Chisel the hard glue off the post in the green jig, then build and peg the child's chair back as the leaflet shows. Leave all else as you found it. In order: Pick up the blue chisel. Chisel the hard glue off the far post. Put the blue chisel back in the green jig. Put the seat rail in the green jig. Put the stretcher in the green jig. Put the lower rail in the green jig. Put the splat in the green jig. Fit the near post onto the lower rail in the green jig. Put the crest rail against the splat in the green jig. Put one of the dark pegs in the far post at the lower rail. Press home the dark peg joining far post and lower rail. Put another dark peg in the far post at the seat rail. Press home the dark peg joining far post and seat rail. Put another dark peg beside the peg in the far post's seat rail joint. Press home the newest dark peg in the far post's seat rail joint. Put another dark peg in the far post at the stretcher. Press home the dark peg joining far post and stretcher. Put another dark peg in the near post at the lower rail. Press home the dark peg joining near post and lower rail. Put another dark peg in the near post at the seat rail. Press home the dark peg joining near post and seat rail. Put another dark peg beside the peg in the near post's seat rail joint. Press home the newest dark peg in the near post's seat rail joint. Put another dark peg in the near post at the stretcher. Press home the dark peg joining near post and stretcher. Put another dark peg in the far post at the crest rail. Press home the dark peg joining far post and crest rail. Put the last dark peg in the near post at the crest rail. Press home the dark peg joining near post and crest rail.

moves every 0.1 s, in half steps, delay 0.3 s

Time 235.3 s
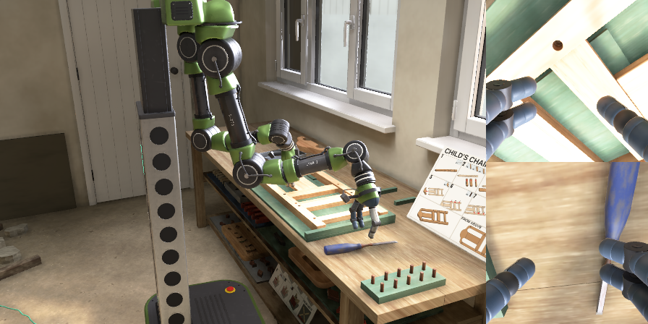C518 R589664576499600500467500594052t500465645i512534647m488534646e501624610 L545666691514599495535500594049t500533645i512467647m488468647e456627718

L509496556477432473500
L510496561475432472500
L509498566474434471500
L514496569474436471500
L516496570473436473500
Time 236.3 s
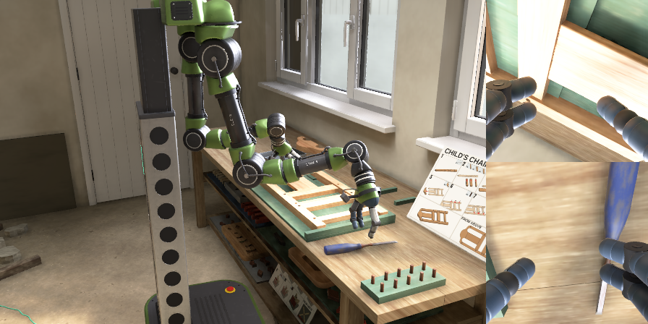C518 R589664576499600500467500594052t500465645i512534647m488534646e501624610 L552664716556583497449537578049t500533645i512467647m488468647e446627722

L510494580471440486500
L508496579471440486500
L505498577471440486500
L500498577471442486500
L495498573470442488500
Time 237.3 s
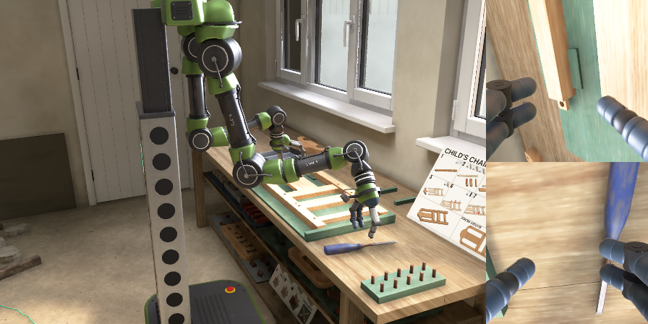C518 R589664576499600500467500594052t500465645i512534647m488534646e501624610 L555663749566573519427568493049t500533645i512467647m488468647e449627720

L474500557465444491500
L474498557464444493500
L473498559464442493500
L471498560466442494500
L471498560466442494500
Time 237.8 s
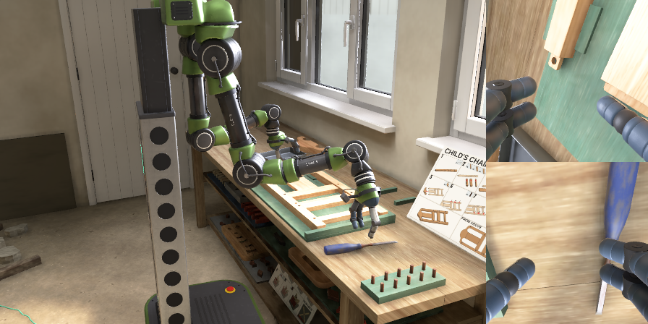C518 R589664576499600500467500594052t500465645i512534647m488534646e501624610 L550663763561574526444565449049t500533645i512467647m488468647e450627720

L469498559466442494500
L469498559466440494500
L469500559465438499500
L470498557463438502500
L470498557462438506500
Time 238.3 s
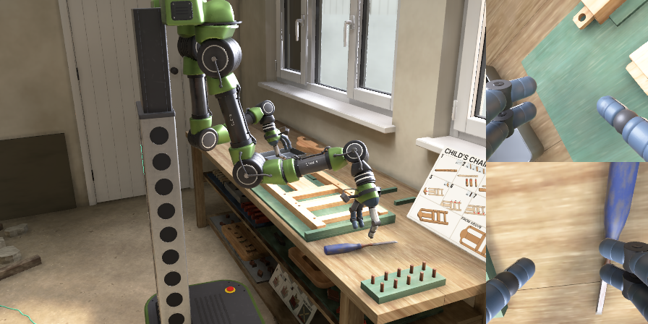C518 R589664576499600500467500594052t500465645i512534647m488534646e501624610 L544663775552580531476548416049t500533645i512467647m488468647e452627721

L470498557461436508500
L468498556462436511500
L467496555462434511500
L462496554465434510500
L458500554467432510500
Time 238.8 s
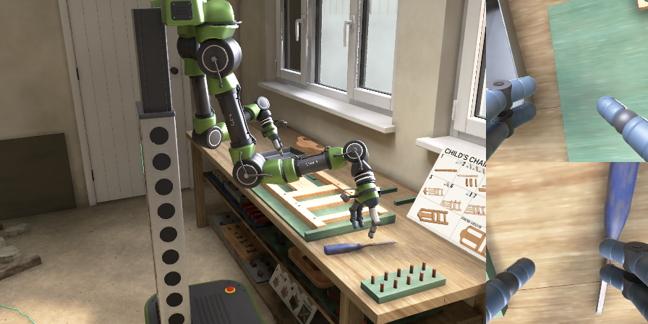C518 R589664576499600500467500594052t500465645i512534647m488534646e501624610 L538663787536589528517523404049t500533645i512467647m488468647e457626726

L454500551472432510500
L454500549472432510500
L453496546475430510500
L450494546476430511500
L452496545479434510500
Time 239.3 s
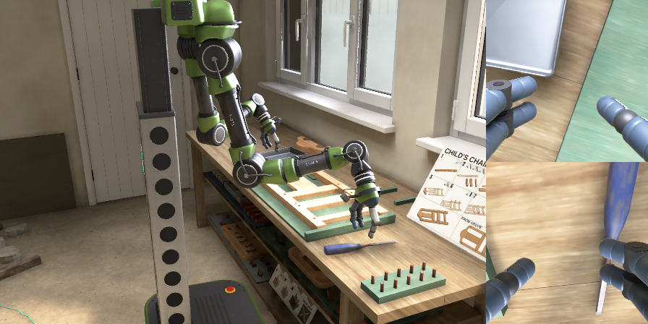C518 R589664576499600500467500594052t500465645i512534647m488534646e501624610 L529663799517597518560504420049t500533645i512467647m488468647e460626733

L453498543482440510500
L457500536485448509500
L463498531488456507500
L471496522491466506500
L477496516495476504500
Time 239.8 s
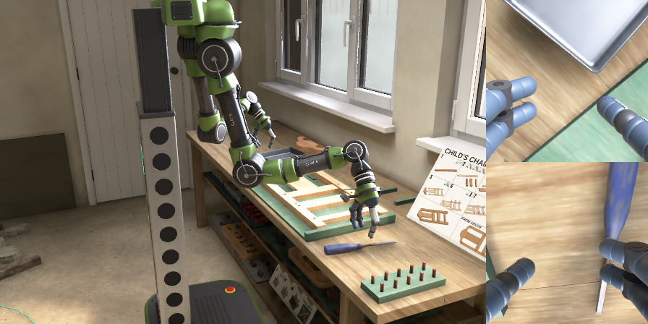C518 R589664576499600500467500594052t500465645i512534647m488534646e501624610 L519663808504600506590499457049t500533645i512467647m488468647e461625737

L485498509496486502500
hold
hold
L498498499
hold
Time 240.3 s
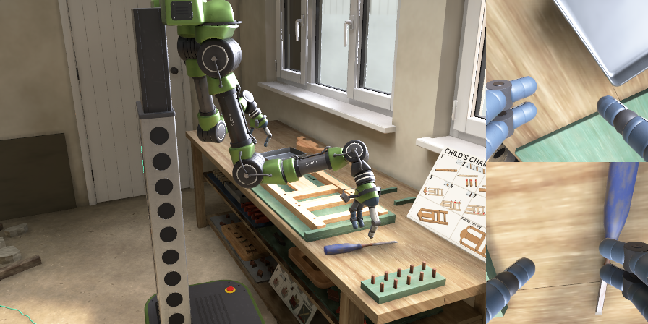C518 R589664576499600500467500594052t500465645i512534647m488534646e501624610 L514663812500600500597500477049t500533645i512467647m488468647e460624739

hold
hold
hold
L499500497
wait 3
B500501499
B498506493
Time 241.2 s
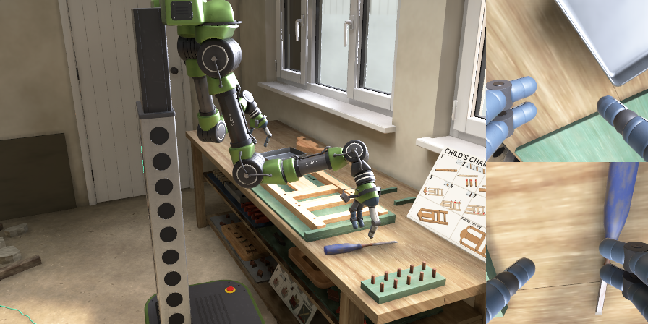C518 R589664576499600500467500594052t500465645i512534647m488534646e501624610 L514663812500600500597500477049t500533645i512467647m488468647e460624739

B494515481
B489526467
B486537454
R494494506499500497500 B483547443
B481554435
B479559429
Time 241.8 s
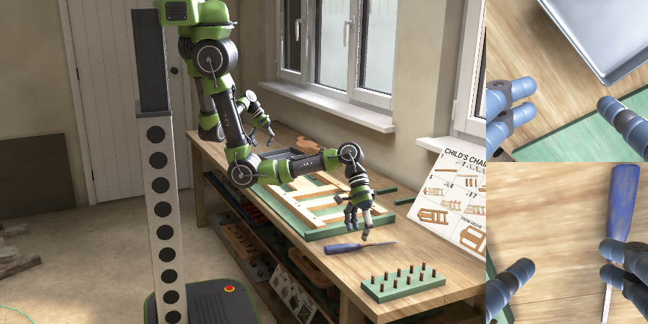C518 R581665573499600500472499596052t500465645i512534647m488534646e494624612 L518662812500600501596500472049t500533645i512467647m488468647e461625743

B479561425
B479562424
B480560426
B481556431
B483550439
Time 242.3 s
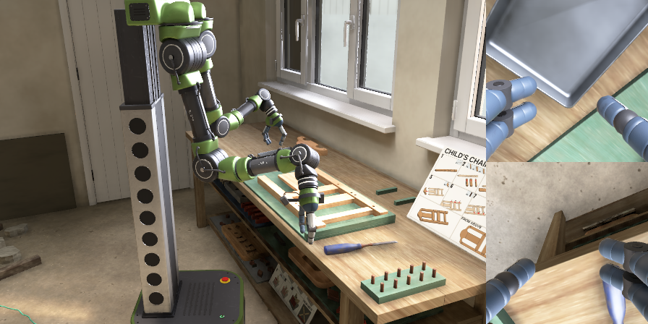C518 R540664570500600500496500600052t500465645i512534647m488534646e465624628 L536663817500600500586500450049t500533645i512467647m488468647e464624764

B485542449
B488532460
B492520473
B496509487
hold
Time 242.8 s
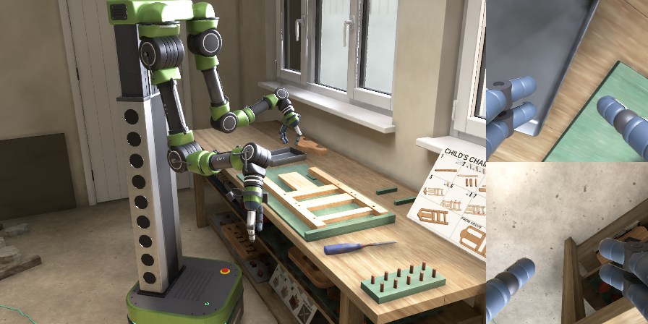C518 R500664577500600500520500598052t500465645i512534647m488534646e441624650 L556663818500600500572500431049t500533645i512467647m488468647e473624782

R498502496
hold
hold
L501500513500496500500t500503500i500497500m500497500
L505502522500490500500t500511500i500489500m500489500
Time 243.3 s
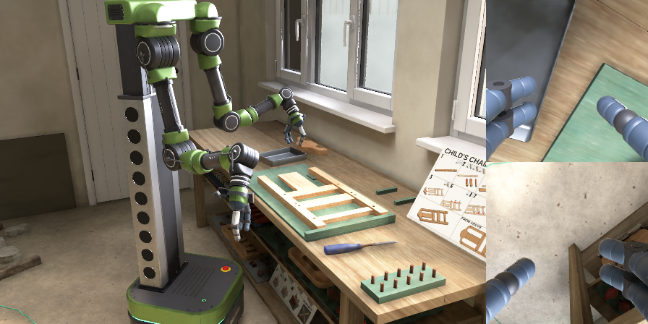C518 R492664578500600500525500597052t500465645i512534647m488534646e437624655 L560663816500600500568500427049t500533645i512467647m488468647e475625785

L510502535500482500500t500519500i500481500m500481500
L512502544500476500500t500525500i500475500m500475500
L517502554500470500500t500526500i500475500m500475500
L520500561500468500500i500482499m500481499
L519502565500466500500i500490499
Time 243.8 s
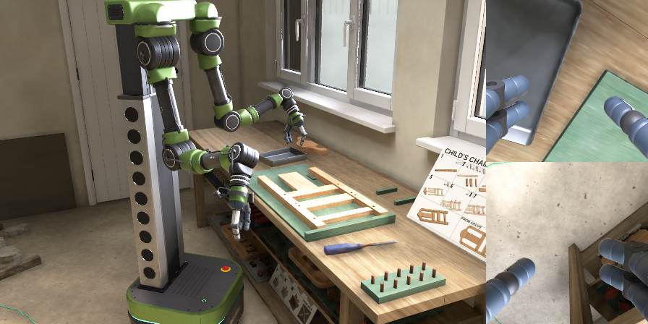C518 R492664578500600500525500597052t500465645i512534647m488534646e437624655 L561663819500600500572500430067t500543645i512458647m488459647e476624786

L520502568501466498500
L520502568501466498500
L522500565501466498500
L521500566500466500500
L521502566500466500500
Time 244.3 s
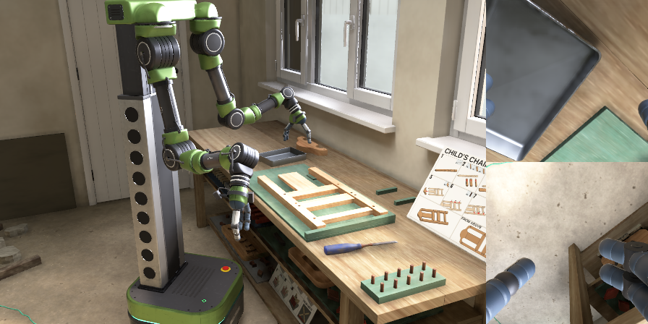C518 R492664578500600500525500597052t500465645i512534647m488534646e437624655 L565664832500600500586500449119t500569645i512433646m488433646e481622791

L521504566500466500500
L519506565503466499500
L519506565503466499500
L519508565501466498500
L519510565500466500500
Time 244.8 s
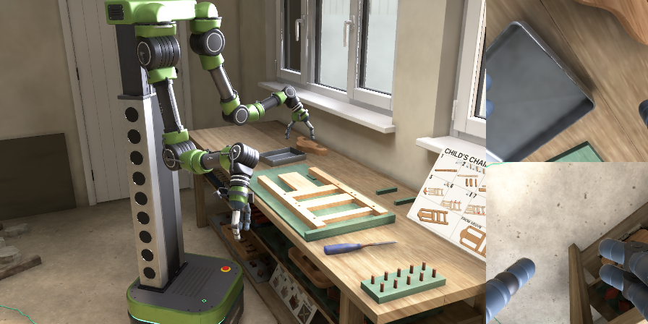C518 R492664578500600500525500597052t500465645i512534647m488534646e437624655 L570665846500600499596500471120t500569645i512432646m488432646e486619798

L517514566500466500500
L519518563501466498500
L520520561501466498500
L521524559503466499500
L521526559503466499500
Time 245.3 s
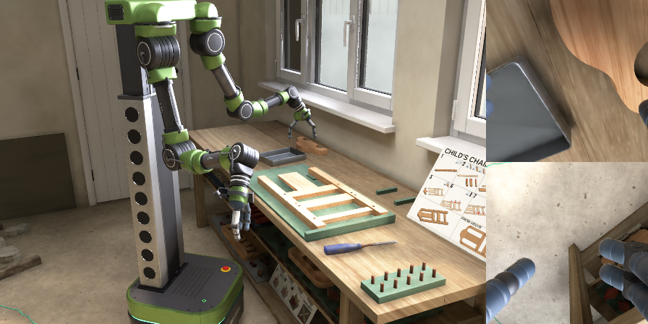C518 R492664578500600500525500597052t500465645i512534647m488534646e437624655 L574667858500600499600500494120t500569645i512432646m488432646e492615804

L520530554502468501500
L519530551500470500500
L516522541501476498500
L512516532501482498500
L507508519
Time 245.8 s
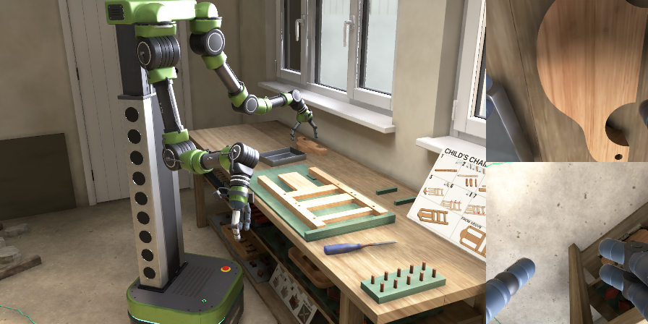C518 R492664578500600500525500597052t500465645i512534647m488534646e437624655 L579672871500600499598500519120t500569645i512432646m488432646e498610811

L502502508501494498500
L499498502
hold
hold
hold
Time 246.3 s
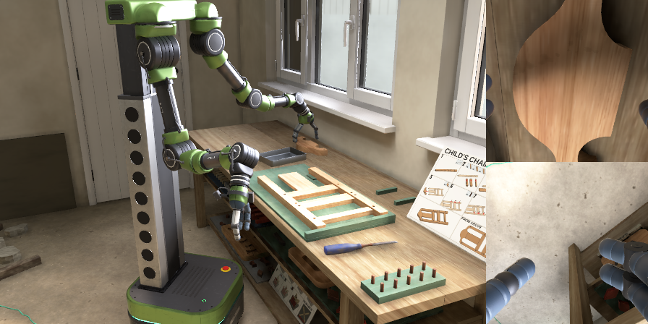C518 R492664578500600500525500597052t500465645i512534647m488534646e437624655 L582676879500600499594500533120t500569645i512432646m488432646e503604816

hold
hold
L499498497
hold
hold
L498496499
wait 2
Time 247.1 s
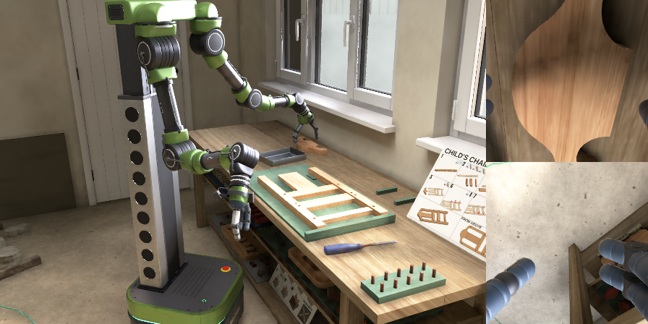C518 R492664578500600500525500597052t500465645i512534647m488534646e437624655 L582676879500600500594500533120t500569645i512432646m488432646e502605816

hold
L498504499
L499508497
L499516494
L499520494
L498524496
L499528497
L499528497
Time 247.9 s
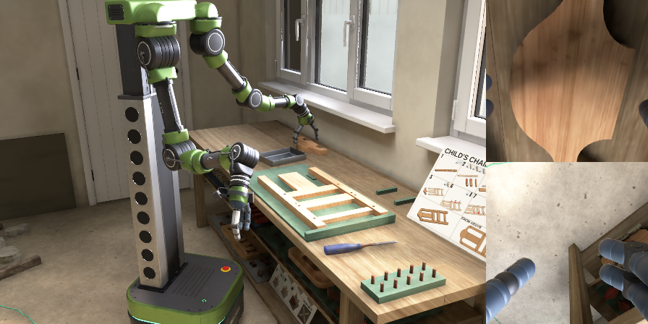C518 R492664578500600500525500597052t500465645i512534647m488534646e437624655 L582678878500600499594500533120t500569645i512432646m488432646e503604816

L499526497
L498520499
L498516499
hold
hold
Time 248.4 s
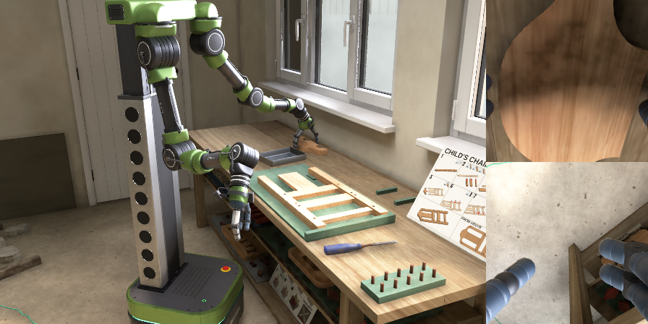C518 R492664578500600500525500597052t500465645i512534647m488534646e437624655 L582685878500600499594500533120t500569645i512432646m488432646e504603817

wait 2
Lt500494500i500506500m500506500
hold
Lt500495500i500505500m500506500
Lt500495500i500505500m500506500
Lt500495500i500505500m500506500
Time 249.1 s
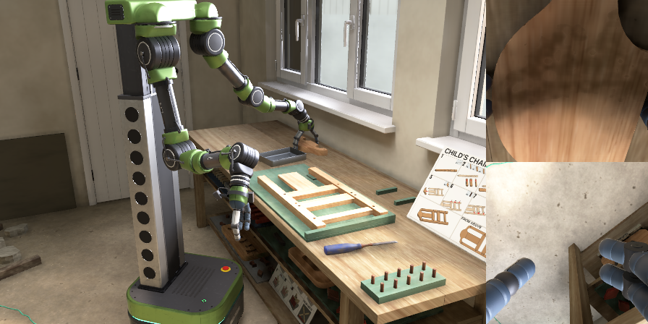C518 R492664578500600500525500597052t500465645i512534647m488534646e437624655 L582686878500600499594500533119t500569645i512432646m488432646e505602817

Lt500495500i500505500m500506500
Lt500499500i500505500m500501500
Lt500486501i500510501m500511501
Lt500470500i500521501m500523501
Lt500458497i500531500m500533500
Li500531500
Lt500459495i500534498m500535498
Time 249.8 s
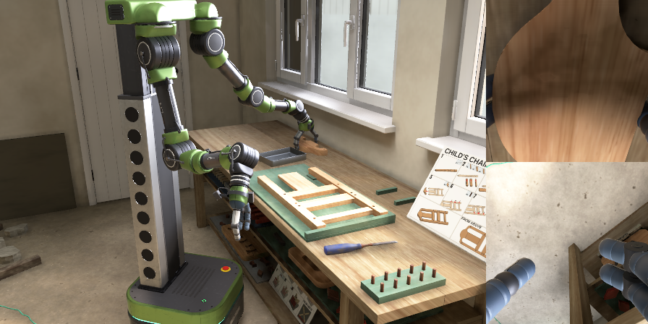C518 R492664578500600500525500597052t500465645i512534647m488534646e437624655 L582687878500600499594500533101t500560645i512442646m488442646e505602817

hold
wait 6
L497484498
L497470498
L495452497500502500500
L491440492500504500500
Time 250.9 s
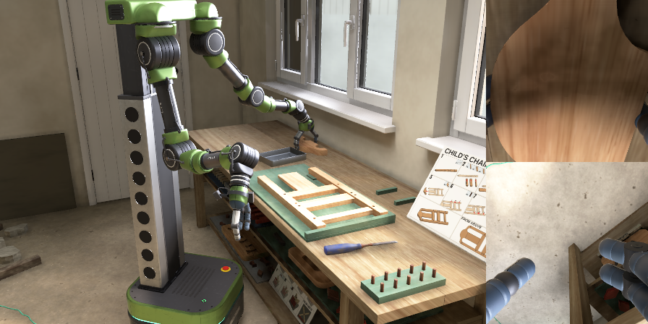C518 R492664578500600500525500597052t500465645i512534647m488534646e437624655 L582687878500600499594500533097t500557645i512443646m488443646e505602817

L483432479500510500500
L475436465500516500500
L469444453500522500500
L466454446500526500500
L465464441500528500500
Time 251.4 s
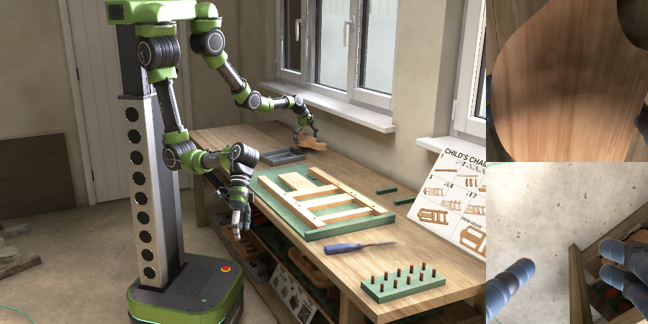C518 R492664578500600500525500597052t500465645i512534647m488534646e437624655 L581677876500600499595500530097t500556645i512443646m488442646e501606814

L467472438500530500500
L470482433500532500500
L471488428500532500500
L471494428499532502500
L469496427497532501500
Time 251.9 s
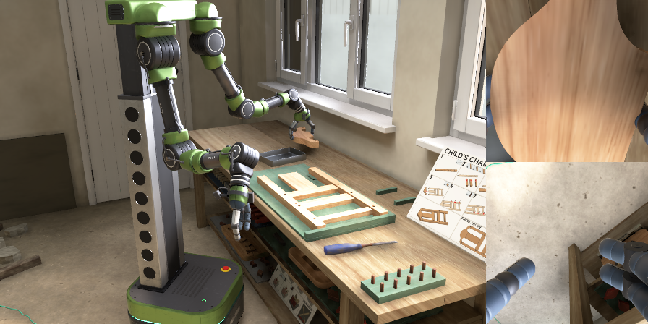C518 R492664578500600500525500597052t500465645i512534647m488534646e437624655 L575669866500600500599500514097t500556645i512443646m488442646e492614806

L468498429497532501500
L467496430498532499500
L468494431500532500500
L468494431500532500500
L470496433499534502500
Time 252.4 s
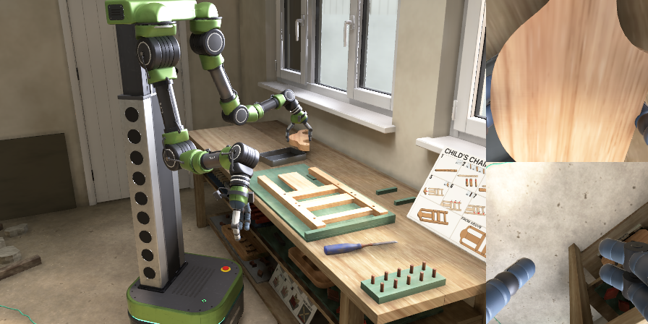C518 R492664578500600500525500597052t500465645i512534647m488534646e437624655 L568669849500600500599500488097t500556645i512443646m488442646e485620798

L470496433499532502500
L469496434500532500500
L466496432498532499500
L464496431498532499500
L463494428499532502500
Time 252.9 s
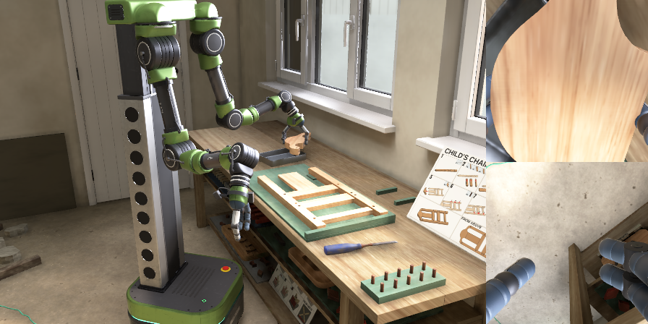C518 R492664578500600500525500597052t500465645i512534647m488534646e437624655 L562668835499600500594501465097t500556645i512443646m488442646e478623790

L466496428499532502500
L466500428500532500500
L466504428498532499500
L464506427498532499500
L463504425499532502500
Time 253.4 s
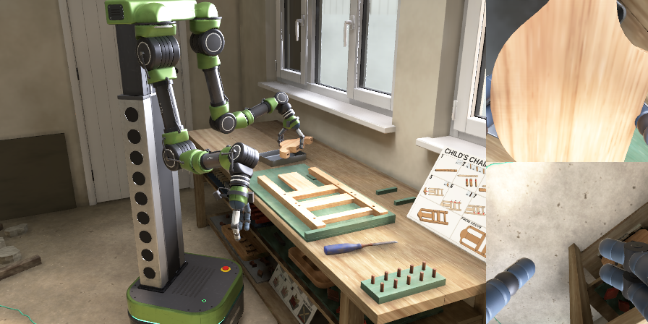C518 R492664578500600500525500597052t500465645i512534647m488534646e437624655 L555668820499600500583501444097t500556645i512443646m488442646e471625783

L462502423499532502500
L464500424500532500500
L463502425498532499500
L463500425498532499500
L463500425499532502500
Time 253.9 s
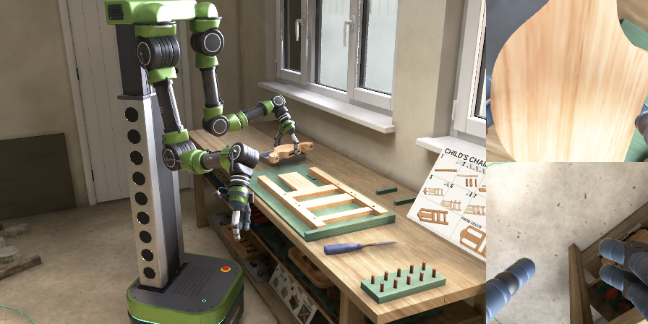C518 R492664578500600500525500597052t500465645i512534647m488534646e437624655 L548670804499600500567501426097t500556645i512443646m488443646e462627777

L463504425499532502500
L462512430499530502500
L466526439498526499500
L472536451498520499500
L480540465498516499500
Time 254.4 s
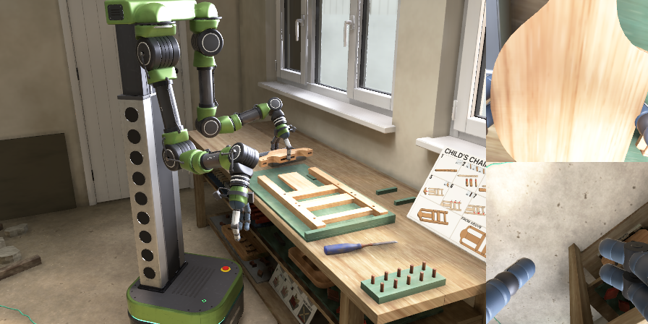C518 R492664578500600500525500597052t500465645i512534647m488534646e437624655 L540671788499600501548501412097t500556645i512443646m488443646e454627773

L486534477
L492522487500506500500
hold
hold
hold
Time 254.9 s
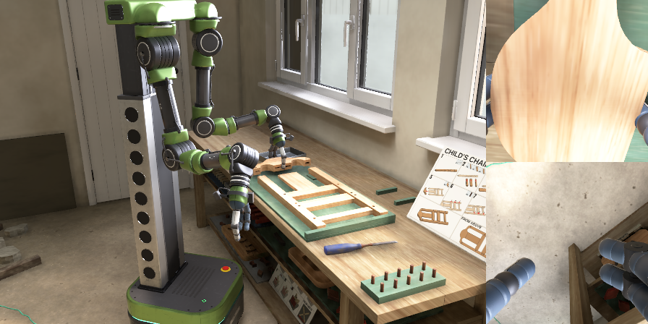C518 R492664578500600500525500597052t500465645i512534647m488534646e437624655 L536678780499600500536501407097t500556645i512443646m488443646e447626772

hold
hold
hold
L499498502
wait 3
L499500502
L501504503
L502508501
L501512498
L501514498
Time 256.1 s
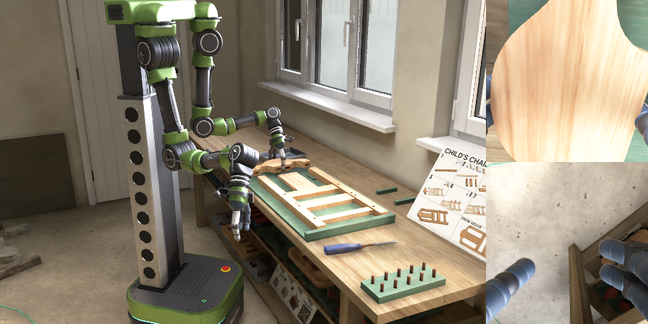C518 R492664578500600500525500597052t500465645i512534647m488534646e437624655 L535679779499600501535501406097t500556645i512443646m488443646e447626771

L500514500499500502500
L500510500
L501506498
hold
L500500500
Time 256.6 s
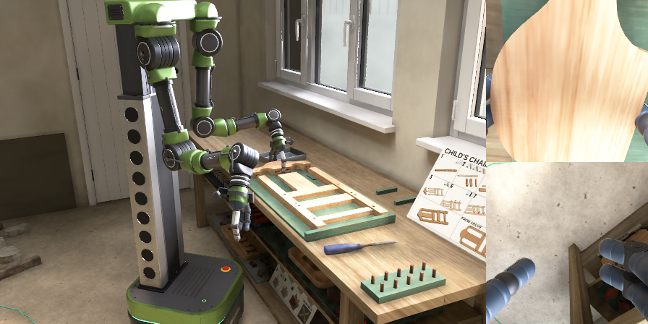C518 R492664578500600500525500597052t500465645i512534647m488534646e437624655 L536683779499600501535501406097t500556645i512443646m488443646e447626772

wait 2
L500498500
L503498499498498499500
L504500498
L504500498
hold
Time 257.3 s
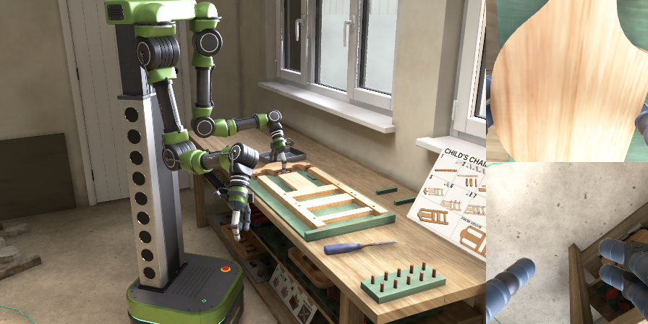C518 R492664578500600500525500597052t500465645i512534647m488534646e437624655 L536684779498600501535501407097t500556645i512443646m488442646e448626772

hold
hold
L498500499498502499500t500479500i500518501m500518501
Lt500501500i500500501m500500501
Lt500502500i500499500m500499500
L499500502t500503500i500498500m500498500
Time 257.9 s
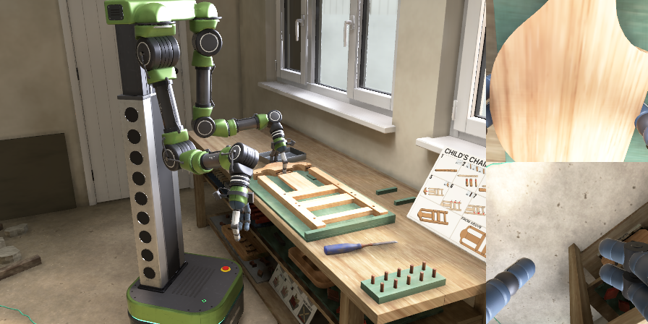C518 R492664578500600500525500597052t500465645i512534647m488534646e437624655 L537684779498600501536501407097t500556645i512442646m488442646e448626772

Lt500503500i500497500m500497500
Lt500508500i500494500m500494500
L499498502497500498500i500496500m500496500
L499496502494500498500t500504500i500499500m500500501
L498494503491500496500t500500501i500502501
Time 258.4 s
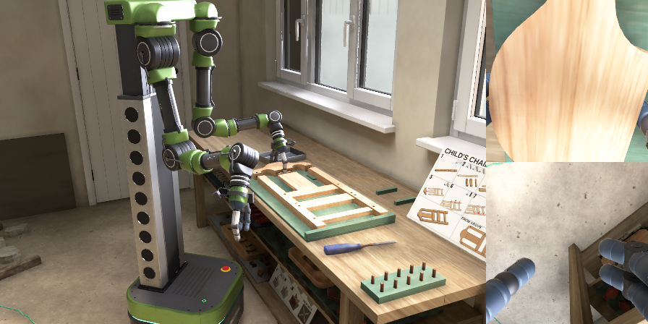C518 R492664578500600500525500597052t500465645i512534647m488534646e437624655 L537684778499600500536501407105t500560645i512438646m488438646e448626772

L498492503489500495500
L498490503487500494500i500501500m500501500
L498488503484500495500
L498488503484500495500
L498488503484500495500
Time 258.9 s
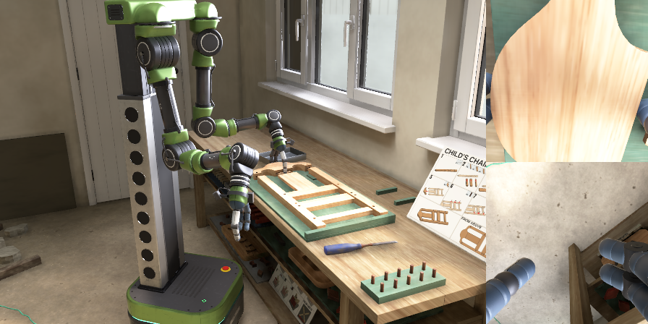C518 R492664578500600500525500597052t500465645i512534647m488534646e437624655 L537683779501600495536495407112t500565645i512436647m488436647e448626772

L497490505487500494500
L497494505491500496500
L497496501494500498500
L499498497
L501500496
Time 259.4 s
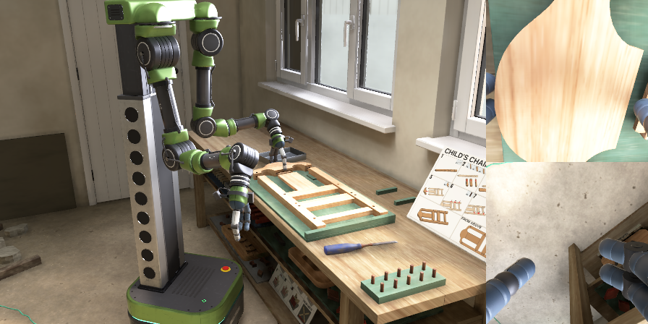C518 R492664578500600500525500597052t500465645i512534647m488534646e437624655 L537681779505599484535483408111t500565646i512436646m488437647e448626771

L502500494
L500500493
L501500491
L501498491
L501498491
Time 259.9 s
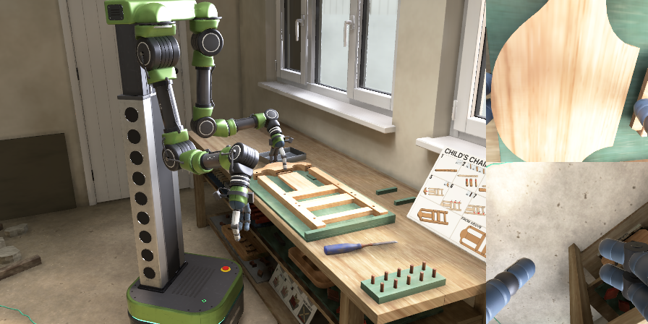C518 R492664578500600500525500597052t500465645i512534647m488534646e437624655 L537681778505598482535482408112t500565646i512436646m488436647e449626771

L501498491i500502501
L500498493m500502500
Li500503501
hold
Lm500502501
